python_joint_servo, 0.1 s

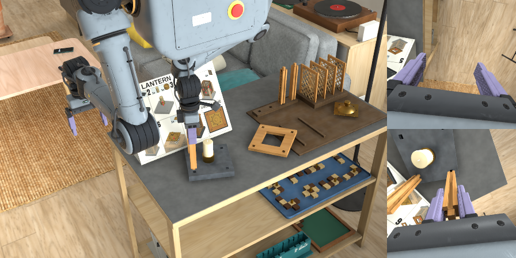R joints 34 19 -98 103 -72 -57 100, 157 -36 1004, 0 0 -100, -93 38 0, 25. L joints -27 -2 6 126 4 -100 -10, 274 279 1109, 0 0 -100, 0 100 0, 94. Torso joints 762. Base. Camera -991 533 1966, 72 -36 -59, -48 -87 -5
right.servo_j([0.597, 0.328, -1.717, 1.791, -1.253, -0.995, 1.746])
right.gripper.move(0.025)
left.servo_j([-0.465, -0.036, 0.098, 2.207, 0.069, -1.741, -0.172])
left.gripper.move(0.094)
torso.move(0.762)
base.move(0.000, 0.000, 0.000)

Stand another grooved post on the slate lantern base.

right.servo_j([0.596, 0.331, -1.719, 1.793, -1.248, -0.996, 1.744])
right.gripper.move(0.000)
